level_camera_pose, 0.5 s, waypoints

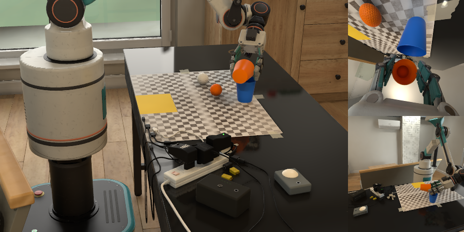R 234 611 1709, -26 53 -81, 95 0 -30, 65. Camera 1445, 0 41 91, 100 0 0
R558653677474553419595500470065

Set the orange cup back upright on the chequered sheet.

R557651675480576439595500470054
